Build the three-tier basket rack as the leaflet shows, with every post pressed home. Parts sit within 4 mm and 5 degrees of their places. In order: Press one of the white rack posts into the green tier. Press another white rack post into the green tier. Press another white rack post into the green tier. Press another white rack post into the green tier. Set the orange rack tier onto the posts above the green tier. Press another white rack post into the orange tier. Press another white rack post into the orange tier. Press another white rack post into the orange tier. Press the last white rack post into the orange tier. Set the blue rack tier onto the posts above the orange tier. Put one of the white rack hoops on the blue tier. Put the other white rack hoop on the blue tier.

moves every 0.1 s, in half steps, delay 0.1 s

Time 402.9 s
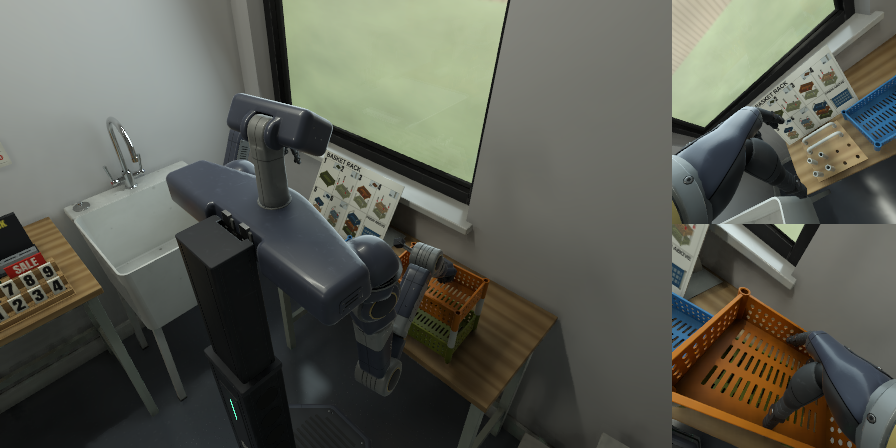C538 R564735478493599508569499572096t511481620i522615620m504622622r490541566l478539559e519731401 L450684567500600500429500430096t515512623i523395624m506394625r489460577l480461579e405700525

Lr500500498l500499493
Rt504510504i501489504m502480503 Lt500496501i500507501m500504500r500500497l500500498
Rt504518504i501479505m502472503 L499500498500506500500t500488501i500515501m500512500l500500498
L498502501500514500500t500489501i500514501m500512500e486496494
Ri501488501m500486501 L496506501500522500500t500487500i500511500m500512500e474492491
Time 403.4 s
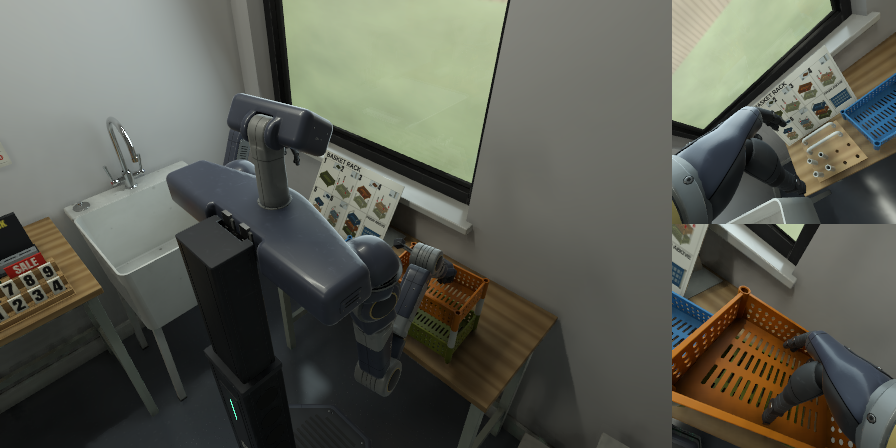C538 R564736478493599508569499572094t514491623i523599626m506601625r490541566l478539559e519731401 L450684568500600499426500432086t515505624i524406626m506401625r490460567l479461560e405700525

R499496498t501502500m500495500 L494508500500526500500t500488500i500511500m500512500e472490489
R499486498t500500499 L494508502502532499500t500487500i500511500m500512500e472488489
R501472498t500505501i500497500m500497500 L493510504502534499500t500486500i500511500m500512500e474486491
R501452498t501519501i499491500m500491500r500500498l501500498 L495512504500534500500t500488500i500512500m500512500e486490496
R505438494t500503500i500499500m500498500r499500500l501500500 L494514502500536500500t500490500i500505500m500512500e498498501
